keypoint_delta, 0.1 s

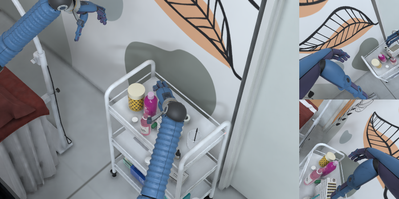R 58 1616 1219, -6 93 36, -23 -36 90, 116, tips 15 -27 139, 23 111 142, 6 111 142, -11 112 137. L -222 1316 1356, 0 100 0, -70 0 -72, 116, tips 15 27 139, 23 -111 142, 6 -111 142, -11 -112 137. Camera 2623, 1 79 61, 100 -1 0

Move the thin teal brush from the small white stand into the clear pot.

R508539493501498490507507495t500500500i500500500 L500500500
